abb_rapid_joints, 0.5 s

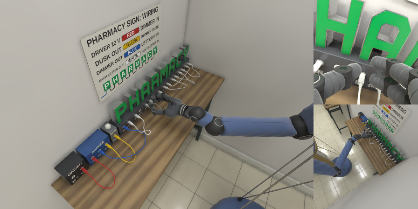R joints 3 12 -36 105 37 -30 79, 816 -85 920, 96 -2 -27, 5 -97 24, 13, tips 0 -18 177, 15 17 178, -15 17 178. Torso joints 880. Base. Camera 427 470 1608, 38 -58 -72, -83 -56 1
MoveAbsJ [3.0,12.5,-35.7,104.8,36.7,-30.4,79.4], vmax, fine, tool0;
g_MoveTo 13.0;
Set_thumb [0.0,-18.4,176.6];
Set_index [15.2,17.1,177.9];
Set_middle [-15.2,17.1,177.8];
Set_torso [879.9];
Set_base [0.0,0.0,0.0];

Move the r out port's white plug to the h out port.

MoveAbsJ [0.9,20.0,-30.4,107.2,27.1,-30.7,91.9], vmax, fine, tool0;
Set_thumb [0.0,-18.3,176.7];
Set_index [15.2,17.3,177.8];
Set_middle [-15.2,17.1,177.7];
